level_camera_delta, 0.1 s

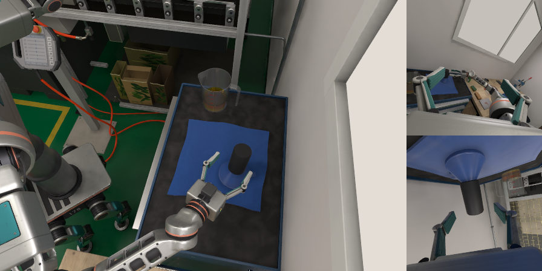R 80 803 370, 55 24 80, -82 0 57, 105. L -443 418 681, 71 7 -70, -66 -25 -71, 144. Camera 949, -1 86 52, 100 1 0

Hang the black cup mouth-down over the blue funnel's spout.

R481457473492500505500 L500500500500500500500
